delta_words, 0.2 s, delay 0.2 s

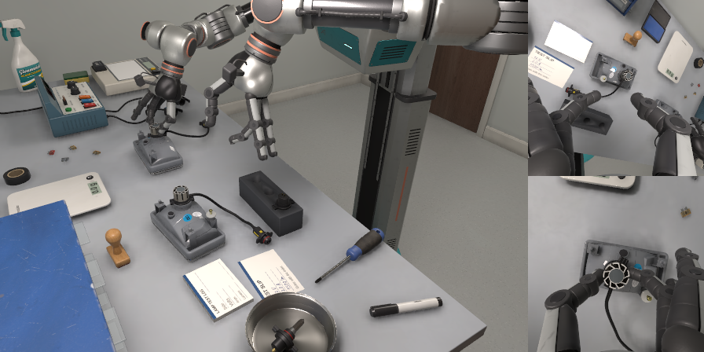R -298 522 1051, -33 91 -27, -69 -3 73, 25, tips 0 -22 143, 23 82 144, 0 21 146, -23 78 145. L -77 356 714, -46 88 -11, -77 -33 54, 40, tips 0 29 145, 23 -103 129, 0 -28 146, -23 -101 131. Camera 630, 0 55 84, 100 0 0

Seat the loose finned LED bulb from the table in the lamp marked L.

R down 1 away 1 close 15t500526489i500500500m500461479r500500500 L right 1 open 1t500500500i500501500m500500500r500498498
